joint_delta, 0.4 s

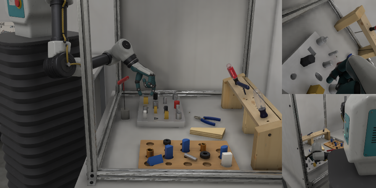R joints -22 14 115 -25 -81 51, 269 -391 854, -19 -18 -96, 67 -74 1, 21, tips 15 22 125, 15 72 126, 7 43 74, -10 40 66, -21 39 60. Torso joints 439. Base. Camera -757 -1332 1315, 69 65 -32, 69 -73 -1

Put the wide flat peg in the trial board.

R525627500631510478499t500500500i500500500m500500500r500500500l500500500
